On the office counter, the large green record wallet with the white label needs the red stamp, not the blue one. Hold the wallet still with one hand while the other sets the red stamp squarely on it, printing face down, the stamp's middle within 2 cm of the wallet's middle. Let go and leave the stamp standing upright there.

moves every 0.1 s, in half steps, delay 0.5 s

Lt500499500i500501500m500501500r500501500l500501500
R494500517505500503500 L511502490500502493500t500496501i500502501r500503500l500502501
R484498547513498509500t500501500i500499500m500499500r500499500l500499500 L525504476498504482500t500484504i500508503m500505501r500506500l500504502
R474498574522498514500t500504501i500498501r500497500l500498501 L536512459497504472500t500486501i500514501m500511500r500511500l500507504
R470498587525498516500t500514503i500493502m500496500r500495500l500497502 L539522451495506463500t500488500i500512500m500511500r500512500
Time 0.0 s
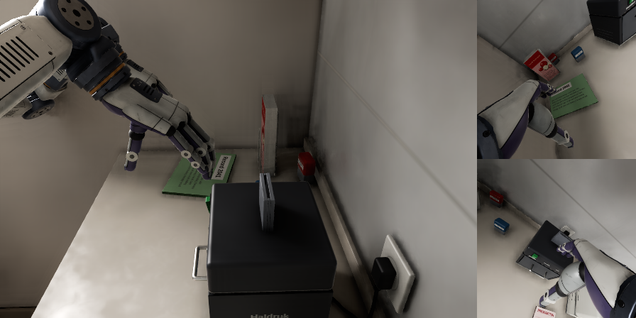C531 R474570361500600500600500499096t515488623i521606624m504606625r487607622l472604602e428537281 L439591460500600500400500501096t515512623i521394624m504394625r487393622l472396602e351589485

R466498593527498517500t500505501i500496501m500499500 L536534447494506461500i500507498m500511499r500512500l501505503
R466498597529496518500t500501500m500499500r500499500l500501500 L531542449494508461500t500494499i500507499m500512500r500512500l501509503
R462498599529496518500t500499500m500499500r500497500l500498501 L522554448496508462500t500489500i500512500m500512500r500512500l500510503
R463496598529498518500t500509501i500496501m500496500l500497501e496496547 L515564448494506461500t500488500i500513500m500512500r500512500l500511502
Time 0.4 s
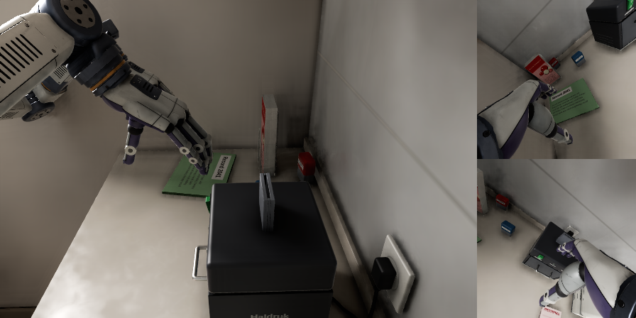C531 R471569367496600506600504500096t515489623i521605624m504606625r487606622l472603603e429538283 L442591457508600499400508503091t515503625i521399626m504397626r488398622l472399604e351591484

R462496595528498516500t500501500i500498500m500495500e489472538 L507570449494506461500t500490500i500512500m500512500r500512500l500514501
R464494589526498515500t500503500i500498500m500499500e484460535 L502572453497506465500t500491500i500512500m500512500r500512500l500511500
R468494575523498512500t500510501i500494501m500497501e485464531 L496566462498504470500t500491500i500512500m500512500r500512500l500510500
R477496557517500511500t500496499i500501499m500499500e487474527 L496556469498504477500t500490500i500512500m500512500r500512500l500510500
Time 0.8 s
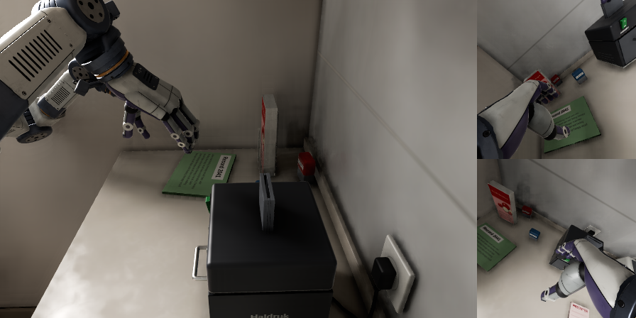C531 R464569387483595524599517504092t515495625i521600626m504604625r487602622l472602604e430541293 L451598447534594495406534507065t515493625i521413625m504412625r488414622l473408608e349605477

R486498536510500507500t500494499i500502499e491484518 L497538479497502486500t500489500i500505500m500510500r500505500l500511500
R495500516e496494507 L498518492t500496500i500505500m500505500r500505500l500505500
Re500498500 Lt500495500m500503500l500505500
Lt500496499
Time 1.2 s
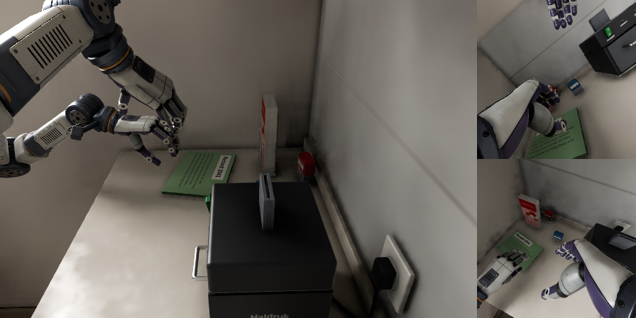C531 R456568406472587541596527510085t515499625i521597626m504600625r488599622l473595607e428537303 L453612436556582491418557509037t515480625i521429625m504427625r488429622l472424610e337624460

Lt500498500
R501500498 L501500498500502500500t500498500
R502500497 L502500497 B500500501
R503500495 L503500495 B500500502
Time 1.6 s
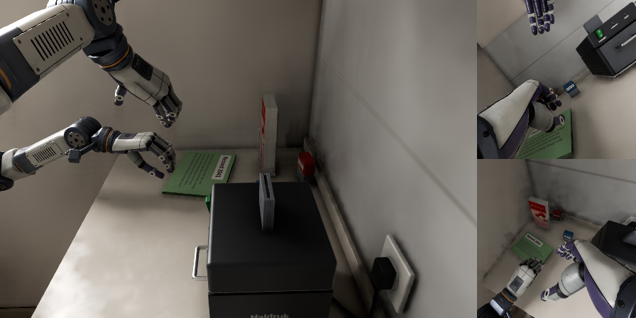C531 R453567413468583546595530512088t515496625i521598625m504599625r488599622l473595607e426533307 L452618433563577489424564509017t515470625i521439625m504438625r488438622l472434610e329630452

R503500492 L504500493 B500501504
R504500491500502500500 L507500490500502500500 B500501505
R505500489 L508500488 B500501506
R506500487500504500500 L509500487500504500500 B500501506
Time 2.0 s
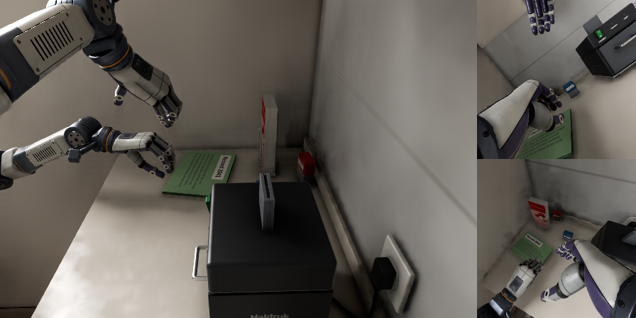C531 R453567413468583546595530511088t515495625i521598625m504599625r488599622l473595607e426533307 L452618433563577489424564510013t515467625i521440625m504439626r488439622l472437610e329629452

R508500481 L509500482 B500501508
R509500479500504500500 L510500480500504500500 B500502509
R509500479500504500500 L511500479500504500500 B500502510
R510500478500504500500 L513500480500504500500 B500502511
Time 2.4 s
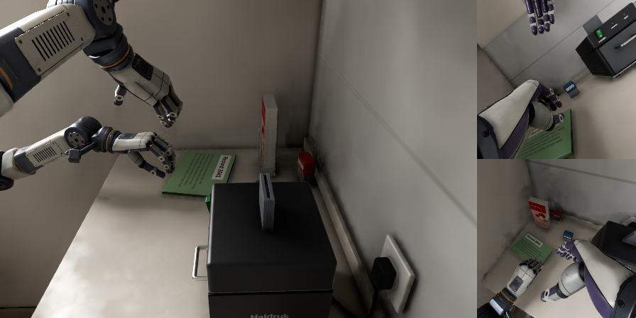C531 R453567413468583546595530512088t515495625i521598625m504599625r488599622l473595607e427533307 L453618433563577489424564510012t515466625i521440625m504439626r488439622l472437610e330630452

R511500476500504500500 L515502476500504500500 B500502512
R511500472500506500500 L516500472500506500500 B500502513
R512500470500506500500 L517500470500506500500 B500502514
R511500469500506500500 L517500470500506500500 B500502516
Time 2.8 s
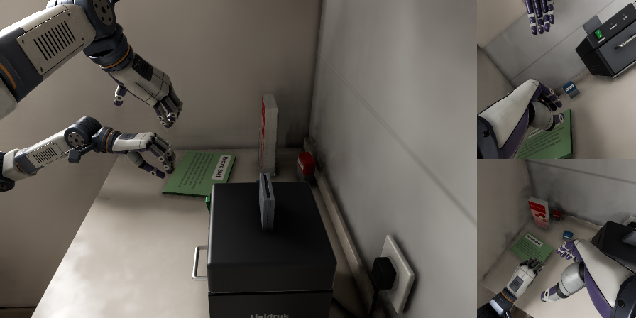C531 R453567412468583546595530512088t515495625i521598625m504599625r488599622l473595607e428533306 L453618432563577489424564510012t515466625i521440625m504439626r488439622l472437610e330631452

R512500467500506500500 L518500469500506500500 B500503516
R514500464500506500500 L518500464500508500500 B500503517
R515500462500508500500 L519500463500508500500 B500503518
R516500460500508500500 L519500463500508500500 B500503519
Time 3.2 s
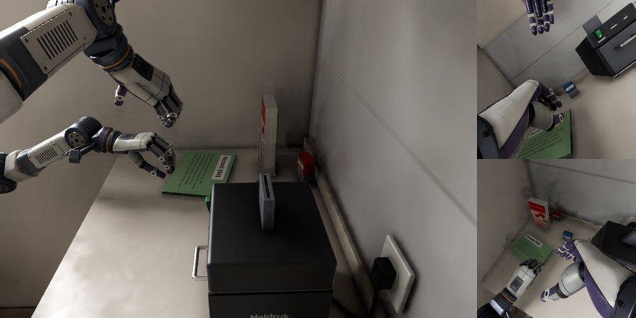C531 R453567412468583546595530512088t515495625i521598625m504599625r488599622l473595607e431533306 L453618432563577489424564510012t515466625i521440625m504439626r488439622l472437610e331632452

R514500459500508500500 L522500459500508500500 B501504519
R516500458500508500500 L522500459498508499500 B501504520
R518502457499508502500 L524500459498508499500 B500504521
R517500456499508502500 L524500456500508500500 B500504522
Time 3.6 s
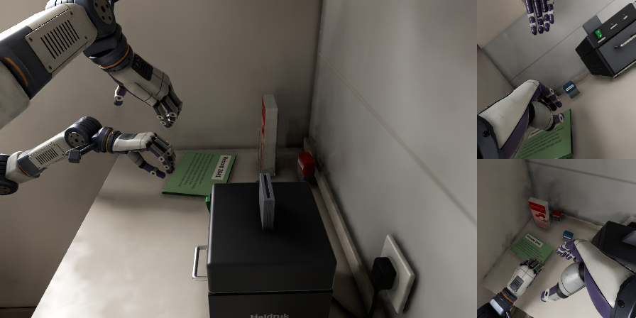C531 R453567413468583546595530512088t515495625i521598625m504599625r488599622l473595607e434533305 L453618433563577489424564510012t515466625i521440625m504439626r488439622l472437610e331634453

R514500452500508500500 L523498453500508500500 B501504522
R518500450500510500500 L524500451500510500500 B501504523
R520502451500510500500 L526500453500510500500 B501504524
R518500450500510500500e496494455 L524500451500510500500 B501504524
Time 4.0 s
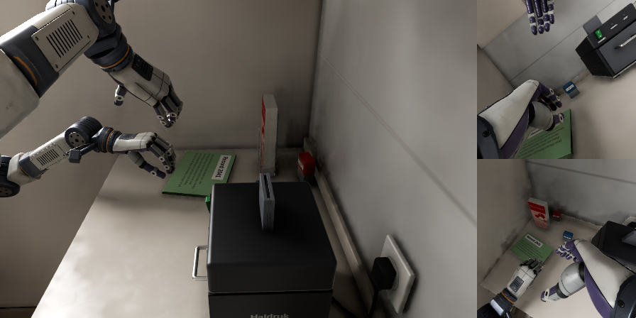C531 R453567413468583546595530512088t515495625i521598625m504599625r488599622l473595607e437533305 L453618433563577489424564509012t515466625i521440625m504439626r488439622l472437610e332635453

R517500449500510500500 L525500450500510500500 B501504525
R518498447500508500500 L525500450500510500500 B501504525
R518498447500508500500 L526500448500510500500 B501505525
R520500446500510500500 L526500445500510500500 B501505525
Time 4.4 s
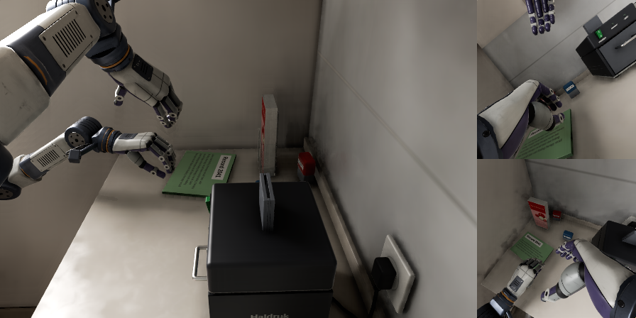C531 R453567413468583546595530511088t515495625i521598625m504599625r488599622l473595607e440533305 L453618433563577489424564510012t515466625i521440625m504439626r488439622l472437610e333637452

R518500447500510500500 L525500447500510500500 B501505526
R519500445500510500500 L526500448500510500500 B501504526
R517500444500510500500 L526500445500510500500 B502504526
R520500444500510500500 L527500444500512500500 B502504526
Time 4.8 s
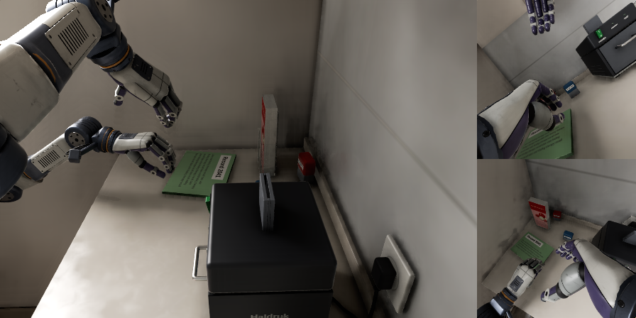C531 R453567413468583546595530512088t515495625i521598625m504599625r488599622l473595607e444533304 L453618433563577489424564510012t515466625i521440625m504439626r488439622l472437610e334639451

R520502444499510502500 L527500444500512500500 B501505527
R516500446497512501500 L526498448500510500500 B501505527
R514500445498512499500 L523500446500510500500 B502505527
R517500444500510500500e492502447 L526500445500510500500 B503504527
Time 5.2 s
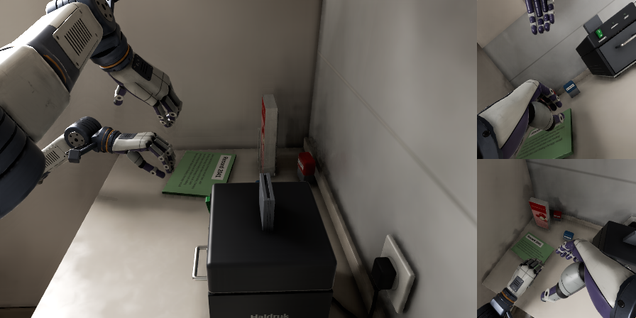C531 R453567413468583547595530512088t515495625i521598625m504599625r488599622l473595607e447533305 L452618433563577489424564509012t515466625i521440625m504439626r488439622l472437610e334639451

R521502442500510500500e490502446 L526500445500510500500 B502504526
R520500444500510500500e490502449 L528500446500512500500 B502505526
R514498445500510500500e490506449 L523500446498512499500 B502505526
R512498448500510500500 L522498448498510499500 B502504526
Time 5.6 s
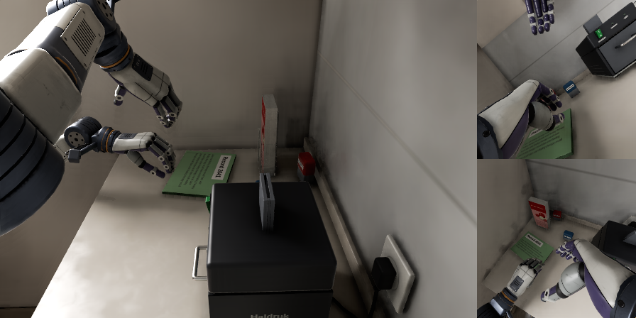C531 R452567413468583546595530512088t515495625i521598625m504599625r488599622l473595607e451535306 L452618433563577489424564509012t515466625i521440625m504439626r488439622l472437610e334640450

R517502449499510502500 L524500449500510500500 B502504526
R519500445500510500500 L525500447500510500500e529500478 B503504525
R518500447500510500500 L524500449500510500500 B503504524
R514500449500510500500 L521502449500510500500 B502503524
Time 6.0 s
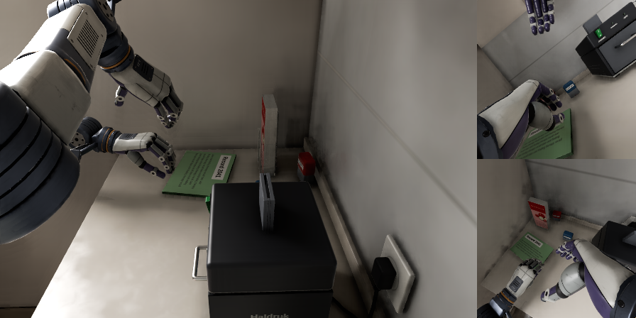C531 R453567413468583546595530512088t515495625i521598625m504599625r488599622l473595607e453535306 L452618433563577489424564510012t515466625i521440625m504439626r488439622l472437610e334639449

R513500451500508500500 L522500452500510500500 B502503524
R513498451500508500500 L520498454500508500500 B502503524
R514500452500508500500 L520498454500508500500 B502504523
R515500455500510500500 L519500455500508500500 B503504522
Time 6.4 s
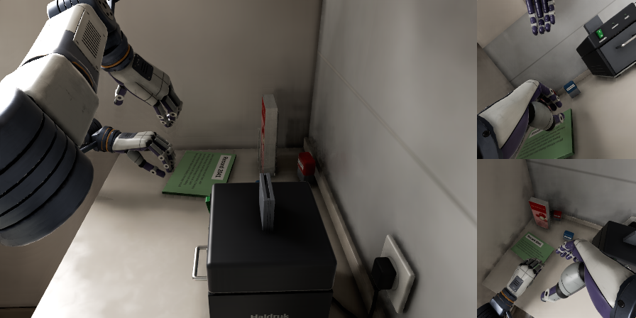C531 R453567413468583546595530512088t515495625i521598625m504599625r488599622l473595607e456538307 L453618433563577489424564509012t515466625i521440625m504439626r488439622l472437610e334639447

R511502457498508499500 L518500457500508500500 B503503521
R513502458497508501500 L519502460500508500500 B502503520
R512500460499508502500 L518500461501508498500 B502502519
R510498459500508500500 L516500460501508498500 B502502519
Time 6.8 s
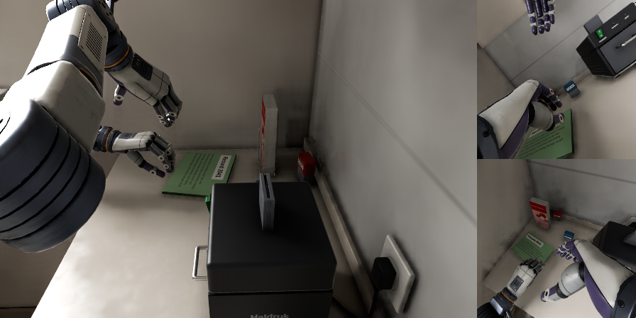C531 R453567413468582546595530513088t515495625i521598625m504599625r488599622l473595607e457540308 L452618433563577489424564509012t515466625i521440625m504439626r488439622l472437610e333639446

R511500462500506500500 L517500463500508500500 B502503518
R510500466500506500500 L516500465500508500500 B502503517
R509500468500506500500e487504468 L513500468500506500500 B502502516
R509500468500506500500 L512500470500506500500 B502501516
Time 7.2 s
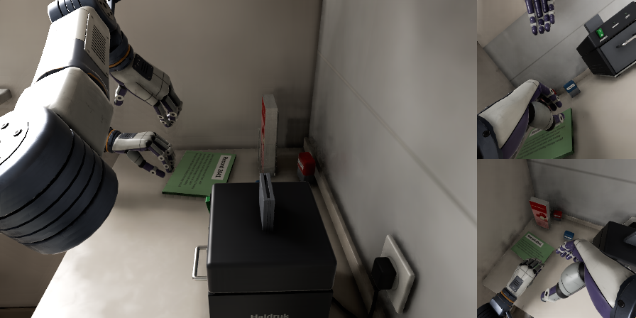C531 R453567413468583546595530512088t515495625i521598625m504599625r488599622l473595607e458542309 L452618434563577489424564509012t515466625i521440625m504439626r488439622l472437610e333638446

R508500469500506500500 L512498470500506500500 B502502515
R509500472500506500500 L513500473500506500500 B501502514
R506500476500506500500 L511500476 B501502512
R504500479500504500500 L509500479500504500500 B501501511
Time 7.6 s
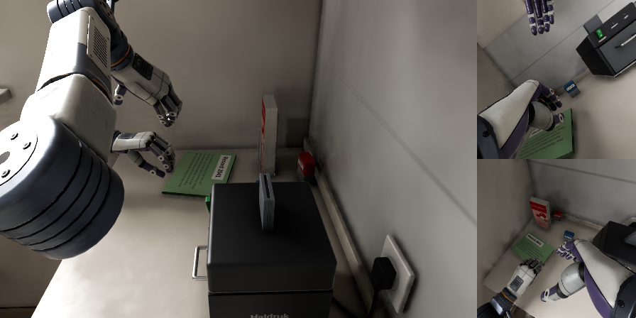C531 R453567414468583546595530512088t515495625i521598625m504599625r488599622l473595607e459545310 L452618434563577490424564510012t515466625i521440625m504439626r488439622l472437610e332637446

R505500477500504500500 L508500477500504500500 B502501510
R506500480 L509500479500504500500 B501501510
R506502483500504500500 L508502484 B501501508
R503500488 L506500487500504500500 B501501507
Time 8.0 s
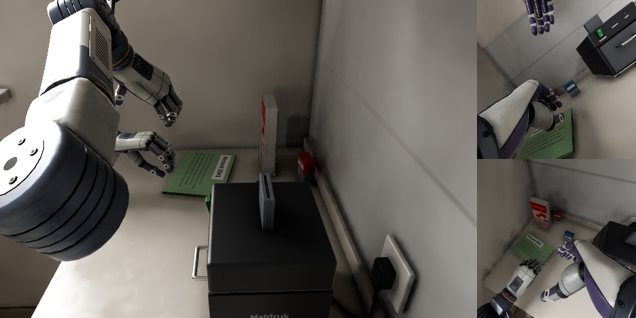C531 R453567414468583546595530512088t515495625i521598625m504599625r488599622l473595607e460546310 L452618434563577490424564509012t515466625i521440625m504439626r488439622l472437610e332637446

R503500488500502500500 L505500489 B501501506
R504500491 L504500491 B501500505
R503500492500502500500 L503500492 B500500504
L504500493500502500500
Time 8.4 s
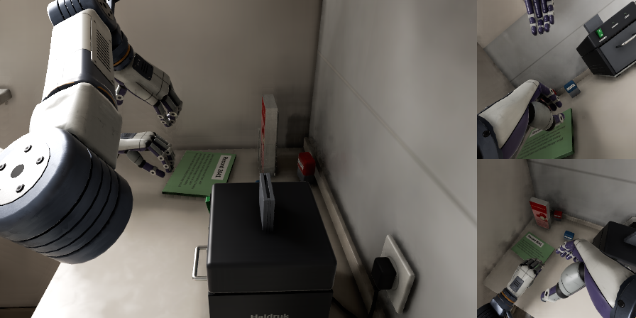C531 R453567414468583546595530513088t515495625i521598625m504599625r488599622l473595607e460548311 L452618434563577490424564509012t515466625i521440625m504439626r488439622l472437610e331636445

R498498496
hold
hold
hold
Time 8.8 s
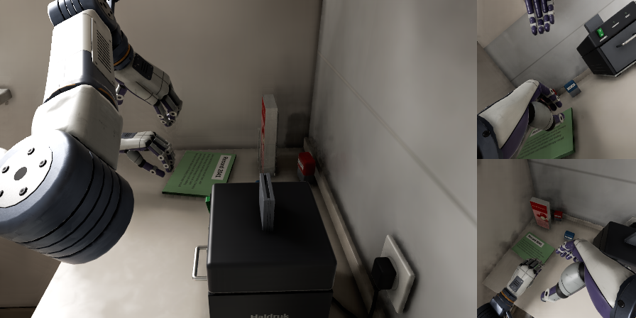C531 R453567414468583546595530513088t515495625i521598625m504599625r488599622l473595607e461549312 L452618434563577490424564509012t515466625i521440625m504439626r488439622l472437610e331636445

hold
R500500500
hold
hold
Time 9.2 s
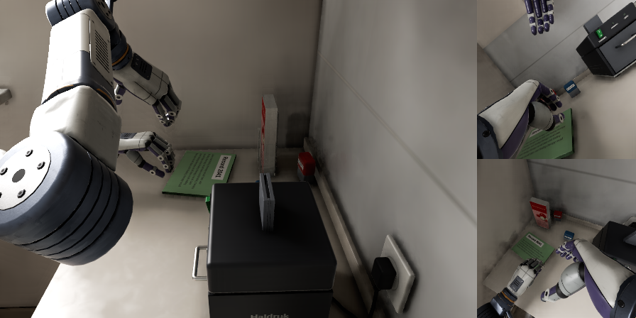C531 R452567413468583546595530513088t515495625i521598625m504599625r488599622l473595607e460549311 L452618433563577490424564510012t515466625i521440625m504439626r488439622l472437610e331636445

B501500500
B507506500
B518517500
B530527500
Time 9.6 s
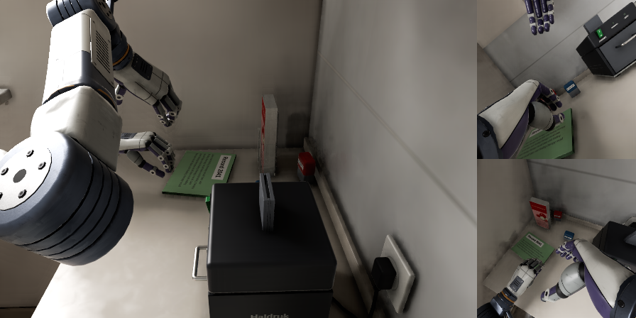C531 R453567414468583546595530513088t515495625i521598625m504599625r488599622l473595607e460549311 L452618434563577490424564510012t515466625i521440625m504439626r488439622l472437610e331636445

B537532500
B536532500
B528525499
B516514499
hold
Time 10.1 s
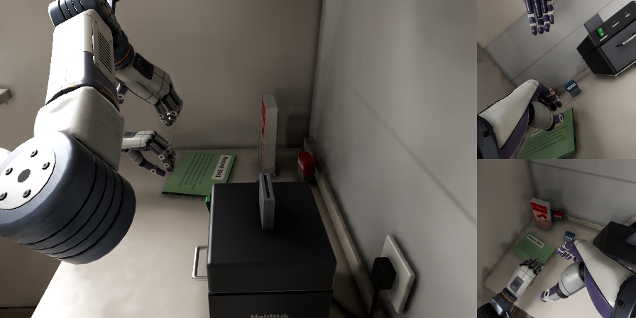C531 R453567418468582547595530513088t515495625i521598625m504599625r488599622l473595607e460549320 L452618438563577490424564510012t515466625i521440625m504439626r488439622l472437610e331636453

hold
hold
hold
hold
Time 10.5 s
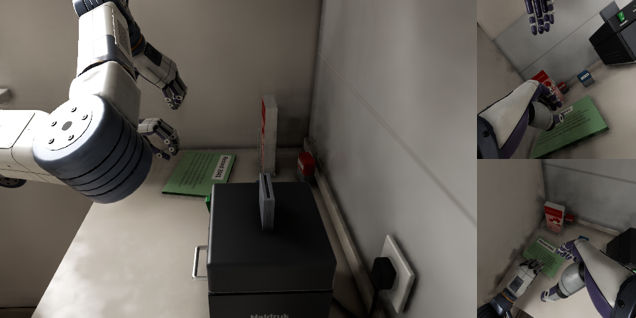C531 R452567438468583546595530512088t515495625i521598625m504599625r488599622l473595607e460549334 L452619458563577489424564509012t515466625i521440625m504439626r488439622l472437610e331636468

hold
hold
hold
hold
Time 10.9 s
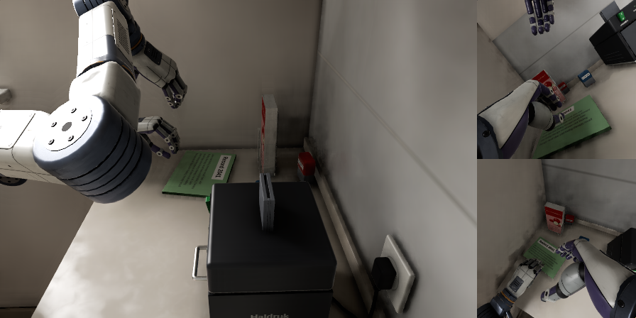C531 R452567437468583546595530512088t515495625i521598625m504599625r488599622l473595607e460549335 L452618457563577490424564510012t515466625i521440625m504439626r488439622l472437610e331636469

hold
hold
R496502502501500503500
R488504507503500509500
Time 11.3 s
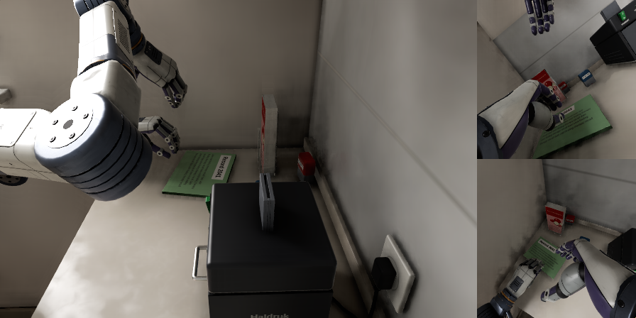C531 R452567437468583546595530512088t515495625i521598625m504599625r488599622l473595607e460549335 L452618457563577489424564510012t515466625i521440625m504439626r488439622l472437610e331636469

R479506515510502518500
R470508524515502529500
R460508529517504540500
R452504533520508551500e497500493
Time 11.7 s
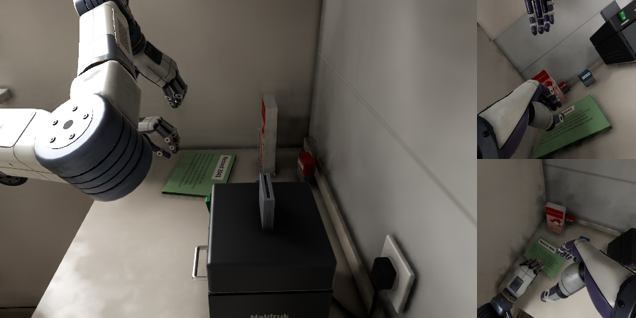C531 R452567438468583546595530512088t515495625i521598625m504599625r488599622l473595607e460549335 L452618458563577489424564510012t515466625i521440625m504439626r488439622l472437610e331636469

R446498536522512562500
R443488540524516573500
R447480542524522585500e498512492
R457468544525530595500e495506492
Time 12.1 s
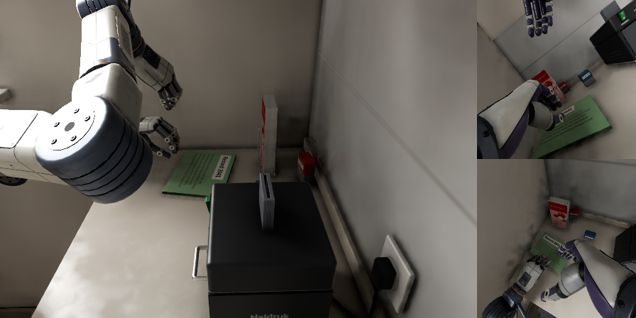C531 R448568441459576551591540514088t515495625i521598625m504599625r488599622l473595607e460550335 L452618458563577489424564510012t515466625i521440625m504439626r488439622l472437610e331636469

R473458545522536602500e497510491
R495452544519540610500e497510493
R522454543516546615500e497510491
R552458538513552620500e495508490
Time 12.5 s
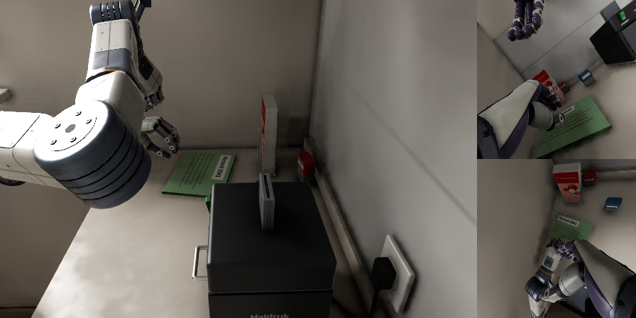C531 R436567448438545564568572516088t515495625i521598625m504599625r488599622l473595607e460551335 L452618458563577489424564510012t515466625i521440625m504439626r488439622l472437610e331636469

R576472530510554621500
R597488523507558621500
R616512513505560620500
R623534501503562616500
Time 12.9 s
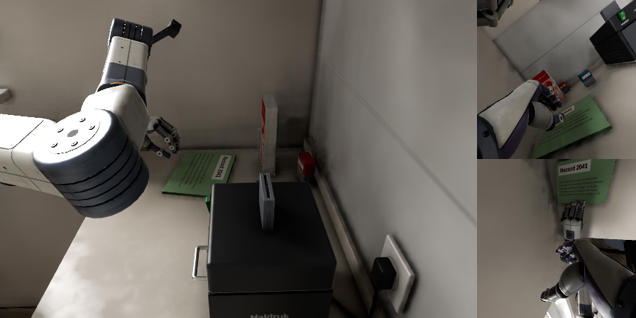C531 R431555460449483584500598520088t515495625i521598625m504599625r488599622l473595607e459553333 L452618457563577489424564510012t515466625i521440625m504439626r488439622l472437610e331636469

R625558488502562611500
R618572476502562604500
R607590464500560595500
R590592456499556583500
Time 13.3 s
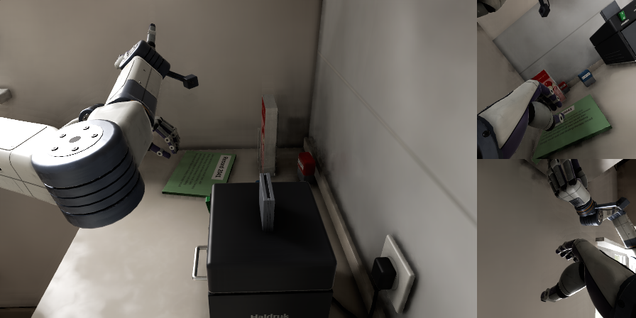C531 R449549466512459591437567539088t515495625i521598625m504599625r488599622l473595607e458556331 L452618457563577489424564510012t515466625i521440625m504439626r488439622l472437610e331636469

R574594452498554573500
R558588452498548563500
R541578455498542551500
R531562460497534541500
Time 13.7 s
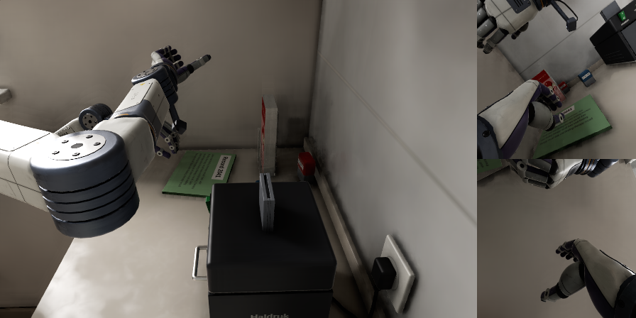C531 R474560464565487575427517567088t515495625i521598625m504599625r488599622l473595607e458557330 L452618458563577489424564510012t515466625i521440625m504439626r488439622l472437610e331636469

R518546471496526528500
R510530480498516518500
R504514491
hold
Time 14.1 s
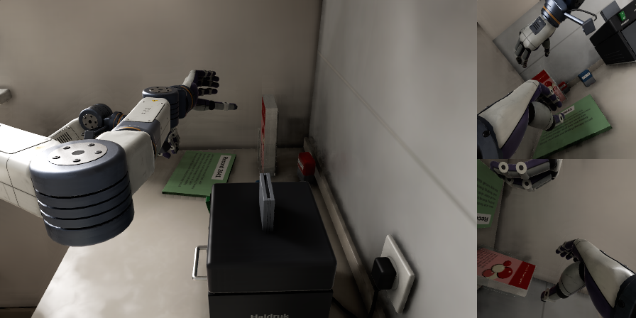C531 R491581453584529545457486589088t515495625i521598625m504599625r488599622l473595607e457558328 L452618457563577489424564510012t515466625i521440625m504439626r488439622l472437610e331636469

hold
hold
R525508487495500508500 L501504498e499496509
R552518472491500518500 L504508498500502500500e498494518
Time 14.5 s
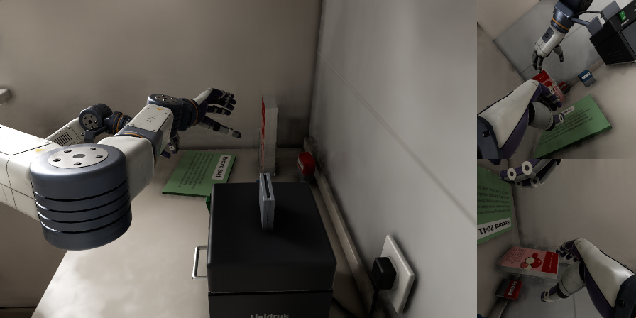C531 R495592446583549528479480596088t515495625i521598625m504599625r488599622l473595607e456559327 L452618458563577489424564510012t515466625i521440625m504439626r488439622l472437610e331636469

R576526463489498521500 L506510499502502501500e499492521
R585528464489498521500 L507512497502502501500e500492519
R589528469490498522500 L505510496502502501500e500494514
R583526478490498522500 L504510498
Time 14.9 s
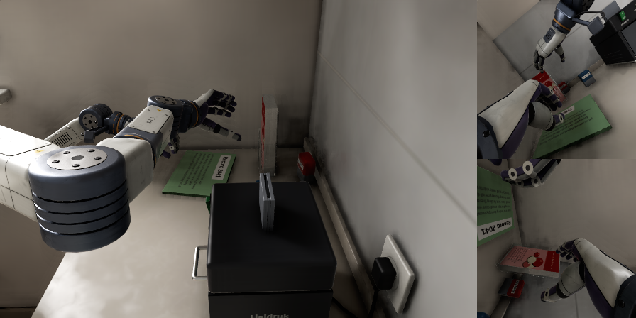C531 R495592446582549528479480596088t515495625i521598625m504599625r488599622l473595607e456559327 L452618457563577489424564510012t515466625i521440625m504439626r488439622l472437610e331636469

R585524486489498521500 L504510498500502500500
R590526494489498521500e529490555 L504510498500502500500
R589530503489498521500 L507510497500504500500
R583534511488498523500 L507510497
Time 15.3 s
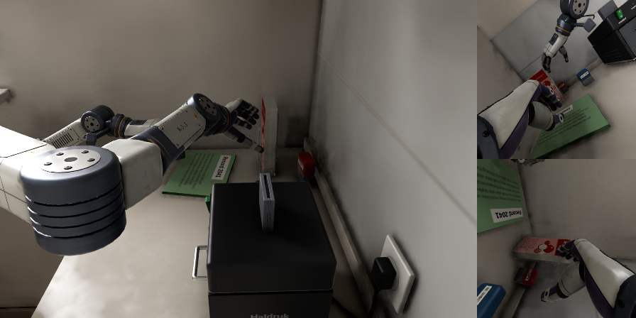C531 R511598438574563524481485597088t515495625i521598625m504599625r488599622l473595607e456559326 L453620457563577489424564511012t515466625i521440625m504439626r488439622l472437610e331634473

R576528526489498521500 L507510497502502501500
R565526540489498521500 L504512498502502501500
R548522550491500518500 L504510498
R533520552492500516500 L504510500500502500500
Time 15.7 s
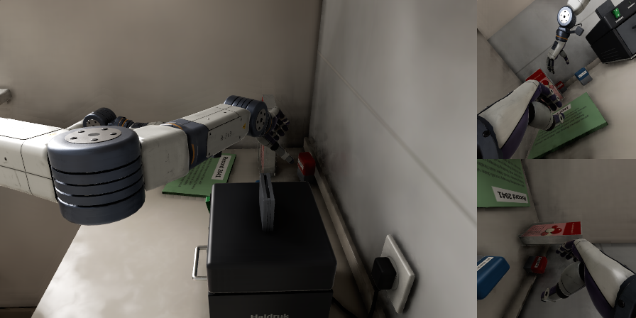C531 R529604436563575519482490598088t515495625i521598625m504599625r488599622l473595607e460556334 L453622456563577489424564513012t515466625i521440625m504439626r488439622l472437610e331634474

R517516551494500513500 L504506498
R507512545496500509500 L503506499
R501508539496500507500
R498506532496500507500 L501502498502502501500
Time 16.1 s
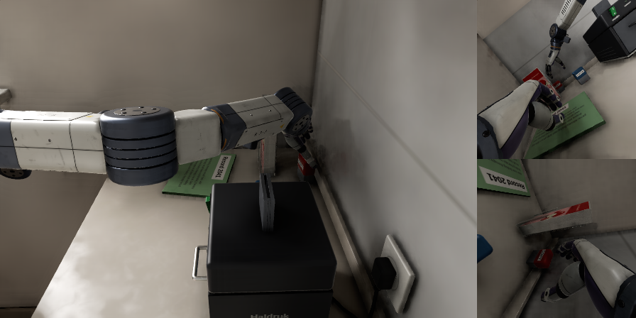C531 R544611443549586513481495598088t515495625i521598625m504599625r488599622l473595607e468558359 L455625456562578488424563514012t515466625i521440625m504439626r488439622l472437610e331634475

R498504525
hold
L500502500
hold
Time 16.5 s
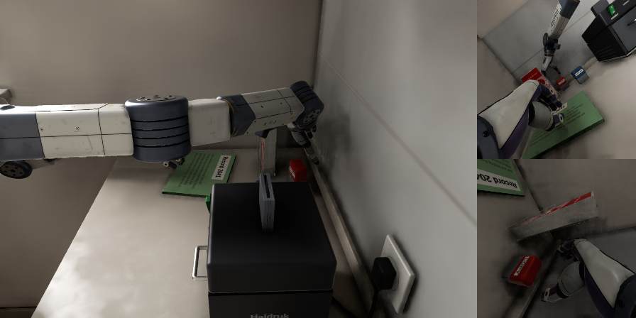C531 R545614452541590510481497598088t515495625i521598625m504599625r488599622l473595607e469560376 L455626455562578488424563515012t515466625i521440625m504439626r488439622l472437610e332633475

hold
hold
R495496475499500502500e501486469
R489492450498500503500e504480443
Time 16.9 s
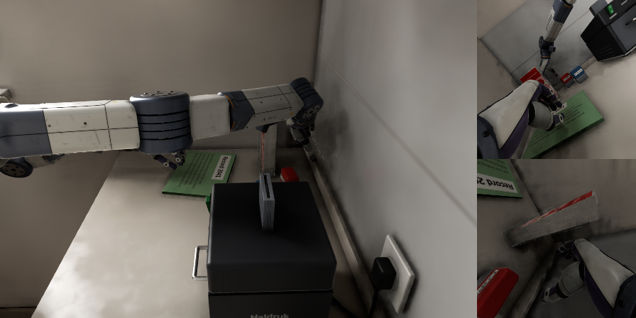C531 R545615456540591509481498598088t515495625i521598625m504599625r488599622l473595607e468561381 L456626455561578488424563516012t515466625i521440625m504439626r488439622l472437610e332633476

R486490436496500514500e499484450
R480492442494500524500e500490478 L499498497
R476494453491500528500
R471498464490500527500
